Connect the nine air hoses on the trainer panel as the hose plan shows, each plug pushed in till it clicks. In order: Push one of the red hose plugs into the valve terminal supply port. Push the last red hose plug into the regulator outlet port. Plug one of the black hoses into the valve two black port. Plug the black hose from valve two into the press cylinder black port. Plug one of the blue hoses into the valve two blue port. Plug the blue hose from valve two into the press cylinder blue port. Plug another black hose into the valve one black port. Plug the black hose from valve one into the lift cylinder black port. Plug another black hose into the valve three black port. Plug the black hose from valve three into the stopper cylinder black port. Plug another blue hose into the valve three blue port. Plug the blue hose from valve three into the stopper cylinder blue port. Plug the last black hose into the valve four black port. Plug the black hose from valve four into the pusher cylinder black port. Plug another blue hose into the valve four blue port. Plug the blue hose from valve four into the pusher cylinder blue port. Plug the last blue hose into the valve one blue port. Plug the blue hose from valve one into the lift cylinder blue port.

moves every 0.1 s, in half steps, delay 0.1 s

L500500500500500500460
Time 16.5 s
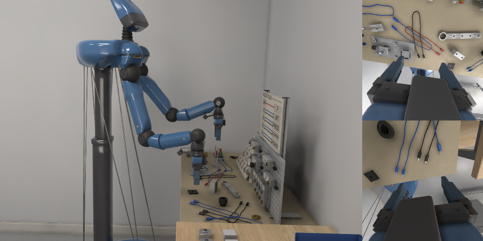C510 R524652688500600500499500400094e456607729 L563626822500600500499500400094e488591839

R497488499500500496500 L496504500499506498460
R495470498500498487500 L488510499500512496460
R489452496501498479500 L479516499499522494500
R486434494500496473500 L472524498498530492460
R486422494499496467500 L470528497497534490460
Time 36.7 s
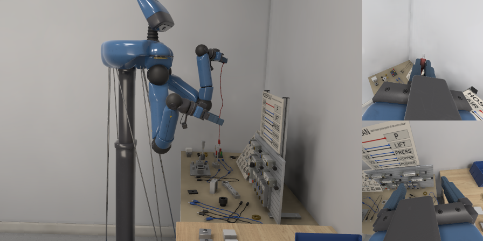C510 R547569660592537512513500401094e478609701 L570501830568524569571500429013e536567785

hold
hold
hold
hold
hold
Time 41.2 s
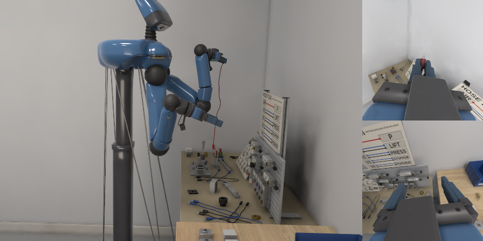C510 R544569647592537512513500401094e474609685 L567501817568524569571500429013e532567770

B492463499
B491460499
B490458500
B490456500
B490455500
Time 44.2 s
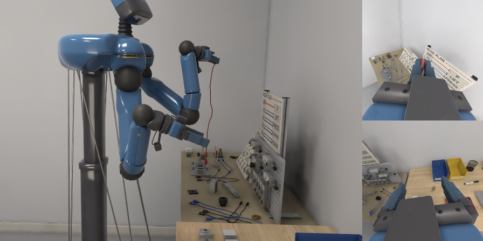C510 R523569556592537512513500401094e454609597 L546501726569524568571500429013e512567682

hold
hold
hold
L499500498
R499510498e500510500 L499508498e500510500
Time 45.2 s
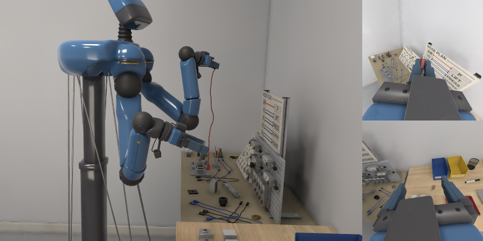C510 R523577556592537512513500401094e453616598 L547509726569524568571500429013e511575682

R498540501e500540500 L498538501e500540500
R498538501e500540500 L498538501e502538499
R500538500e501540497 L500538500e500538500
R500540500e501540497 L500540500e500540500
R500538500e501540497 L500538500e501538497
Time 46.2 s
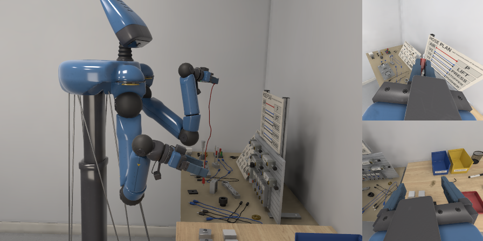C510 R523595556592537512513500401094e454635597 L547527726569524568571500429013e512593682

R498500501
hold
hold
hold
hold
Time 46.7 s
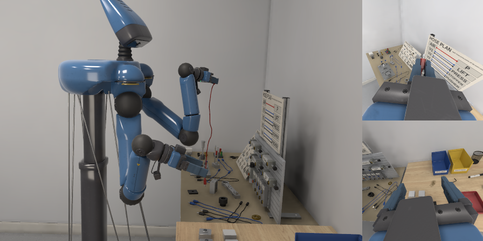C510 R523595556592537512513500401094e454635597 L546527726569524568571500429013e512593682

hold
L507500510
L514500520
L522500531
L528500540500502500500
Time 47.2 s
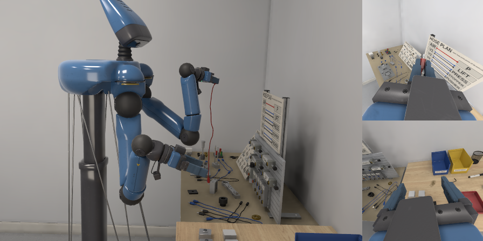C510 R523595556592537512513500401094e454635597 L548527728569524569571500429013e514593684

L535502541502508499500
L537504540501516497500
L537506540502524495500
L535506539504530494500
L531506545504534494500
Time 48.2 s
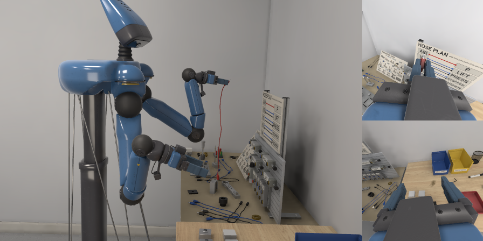C510 R523595556592537512513500401094e454635597 L565531756593516532532500405013e520601742

L499500538498522501500
L500500536499522503500
L493500550500526504500
L484500568500534504500
L471498577498538505500
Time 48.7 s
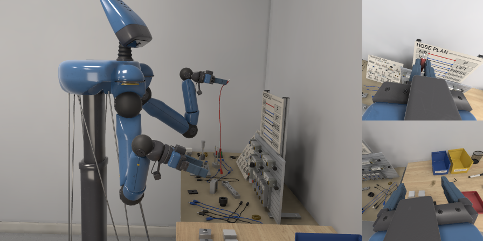C510 R523595556592537512513500401094e454635597 L565531767598518513513500401013e513600763

L461496579499538507500
L461494575500536509500
L467492569503536510500
L474492564503536510500
L480498563502534508500
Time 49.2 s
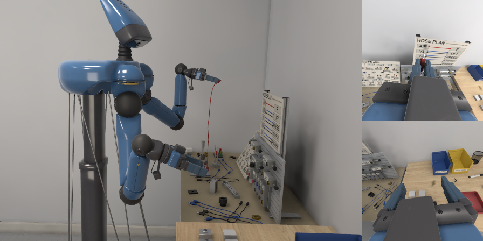C510 R523595556592537512513500401094e454635597 L555530790593527475475500403013e491592794

L483522555503526505500
L482552545502516504500
L483574533501508502500
L485584525
L484586517
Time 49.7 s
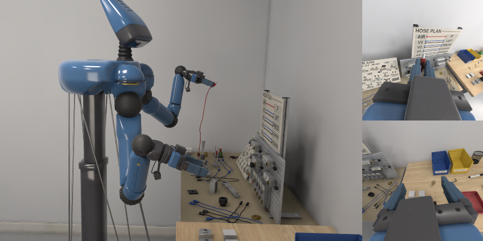C510 R523595556592537512513500401094e454635597 L550542803586530459457500410013e482598795

L484580508
L486570503
L489560501
L493538499
L497514499
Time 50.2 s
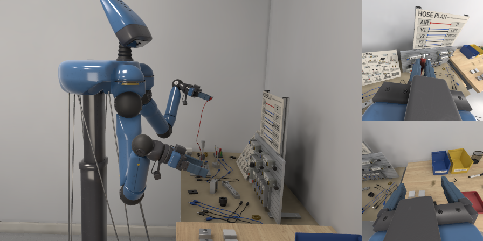C510 R523595556592537512513500401094e454635597 L546562805586531460458500409013e476610787

hold
hold
hold
hold
hold
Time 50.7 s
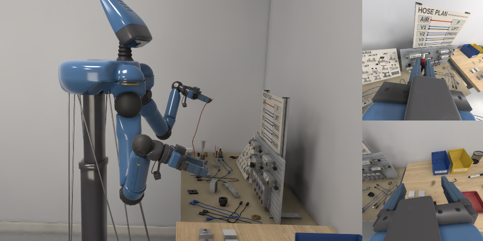C510 R523595556592537512513500401094e454635597 L546563805586531460458500409013e476610787

hold
L500500500500502500500
hold
hold
L493502481
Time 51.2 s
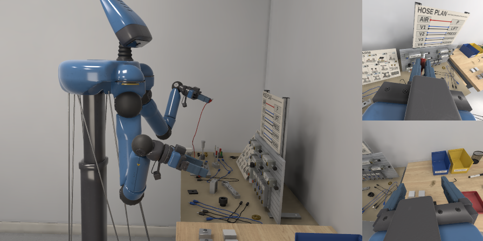C510 R523595556592537512513500401094e454635597 L546563805586531459457500410013e476610787

L488506461
L485506447
L484500441
L482500435
L481500434
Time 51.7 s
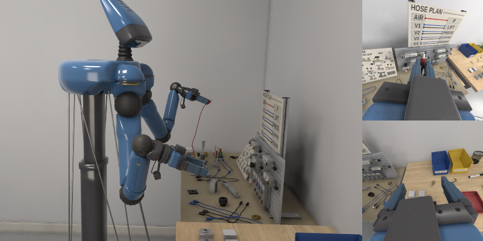C510 R523595556592537512513500401094e454635597 L543564794586531459457500410013e475615782

L484500435
L488500435
L495504436
L499512438500504500500
L502538441500510500500
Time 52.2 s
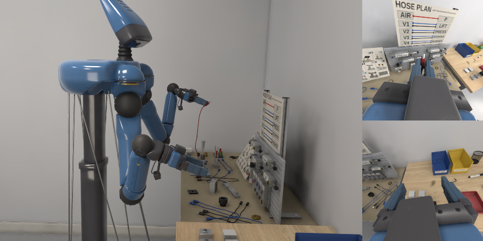C510 R523595556592537512513500401094e454635597 L540564776586531459457500410013e475621775

L506566444500514500500
L508580443502512504500
L516584446504506509500
L533580462508494516500
L550574480511482522500
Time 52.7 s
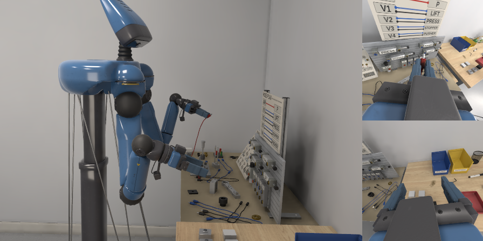C510 R523595556592537512513500401094e454635597 L543584759581536453450500413013e470632753

L562570494511476523500
L566568503512474525500
L566566508511474526500
L567564510510474524500
L566566508508474525500
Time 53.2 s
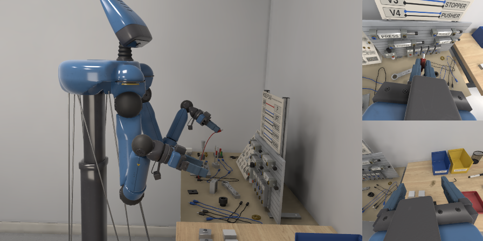C510 R523595556592537512513500401094e454635597 L560603758578558475470499405013e475633745

L566566508506474526500
L568566507506474526500
L567568505504474527500
L565576506502478523500
L562582508503484519500
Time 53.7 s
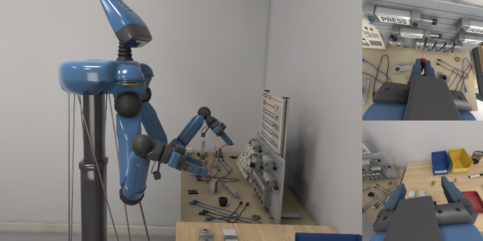C510 R523595556592537512513500401094e454635597 L577621759566575494491499400013e483630741

L557586508502490513500
L551590508499494507500
L548592508500498504500
L546588508500500504500
L539570507500498504500
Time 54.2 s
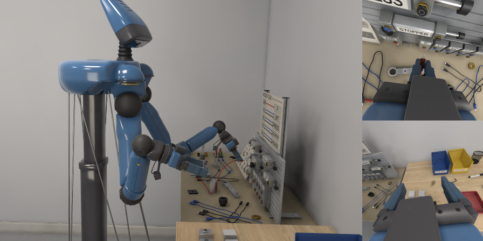C510 R523595556592537512513500401094e454635597 L592646761556583499499500400013e488628740

L527548505
L514524502
hold
hold
hold
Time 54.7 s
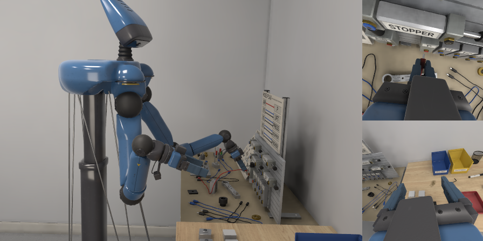C510 R523595556592537512513500401094e454635597 L598658761554584500500500400013e491626740

hold
L501500502
hold
hold
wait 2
L500498500
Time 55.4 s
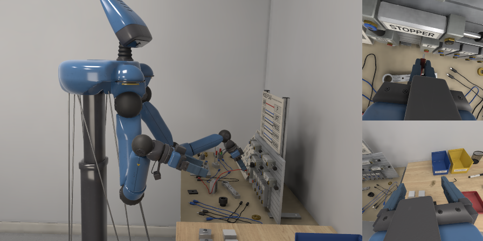C510 R523595556592537512513500401094e454635597 L598657762555584500500500400013e491626740

hold
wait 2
L501518497
L503538492
L505554488
L507562488500502500500
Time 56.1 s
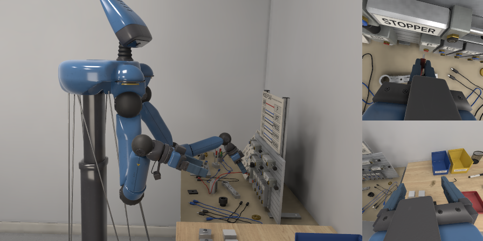C510 R523595556592537512513500401094e454635597 L599663761555584500500500400013e491627740

L513554489
L521538492
L521518497
L517502498
L515498499
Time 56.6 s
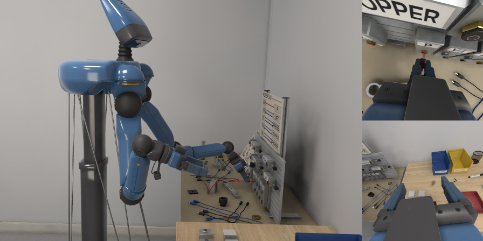C510 R523595556592537512513500401094e454635597 L604674759554584499499500400013e494625739

L513498500
L512498501
hold
hold
hold
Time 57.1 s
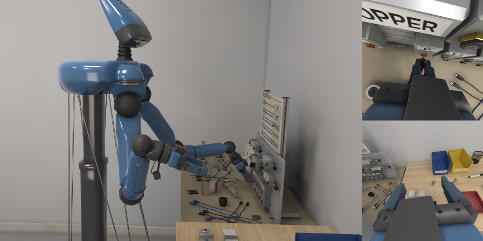C510 R523595556592537512513500401094e454635597 L605674758554584499499500400013e496624740

hold
hold
hold
hold
L512498501
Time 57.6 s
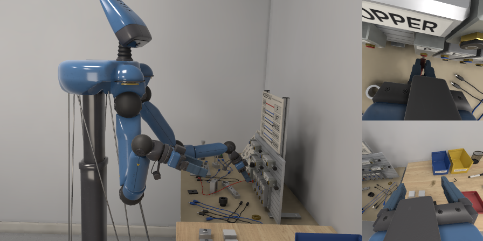C510 R523595556592537512513500401094e454635597 L605674758554584499499500400013e496624740

L518498500
L522496500
L525496501
L530496501
L534496501
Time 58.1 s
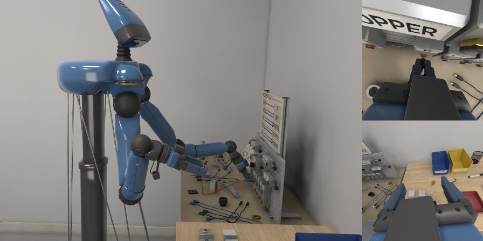C510 R522595556592537512513500401094e454635597 L606674758552585499499499400014e498622740

hold
hold
hold
L519494502
L510494502
L503496501
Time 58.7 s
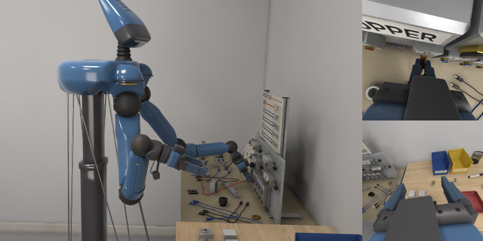C510 R522595556592537512513500401094e454635597 L607674758552585499499499400013e499622740

L497496499
L497496499
L497496499
hold
hold
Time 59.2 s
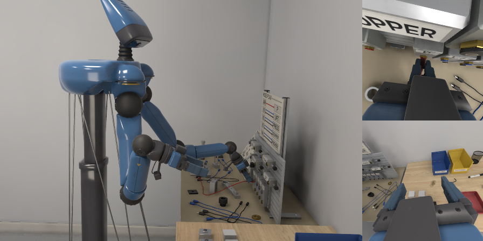C510 R523595556592537512513500401094e454635597 L607674758554584499499500400013e497623740

L500496500
L500496500500500500510
L500496500502500499505
hold
hold
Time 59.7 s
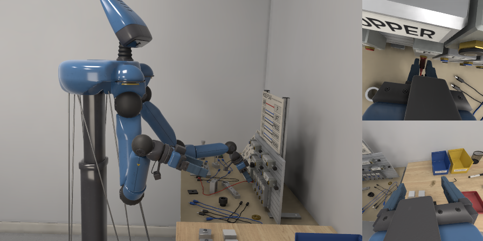C510 R523595556592537512513500401094e454635597 L607674758554584500499501400023e497623740

hold
hold
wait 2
L496480500
L489458501
L474440502
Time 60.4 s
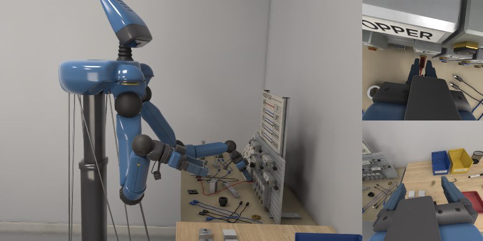C510 R523595556592537512513500401094e454635597 L606671758555584500499501400018e496623740

L456426501
L449416500499500498500
L446412500498500496500
L447410501498500496500
L449412505500496496505
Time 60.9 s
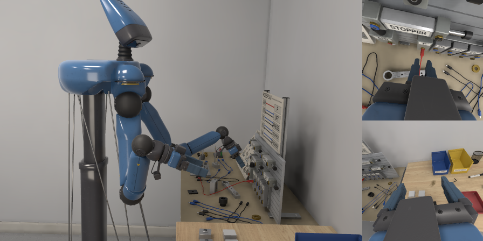C510 R523595556592537512513500401094e454635597 L592646759557582500499500400018e488629739

L446436517500486496500
L444464532499474498500
L451498542500468500500
L462522545500466500500
L467534545499464503500
